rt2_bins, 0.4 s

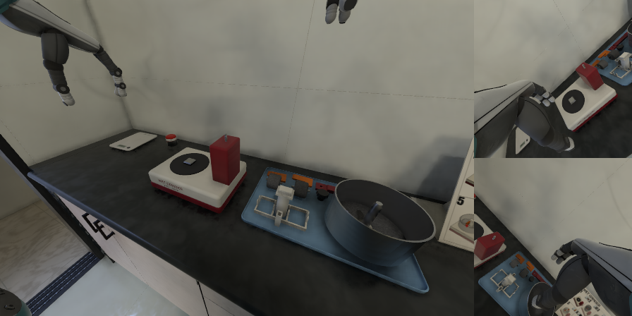R 463 34 501, 5 -3 -100, 99 9 5, 81, tips 15 -1 124, 21 94 126, 4 95 125. L 374 444 387, 0 0 -100, -100 0 0, 81, tips 15 1 124, 21 -94 126, 4 -95 125. Base. Head 25 32. Camera 185 38 447, 77 36 -53, 43 -90 0

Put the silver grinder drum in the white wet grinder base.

0 142 85 81 111 125 170 107 128 135 128 128 122 128 128 121 128 135 116 46 130 126 121 106 128 121 128 128 134 128 128 135 128 128 128 128 128 128
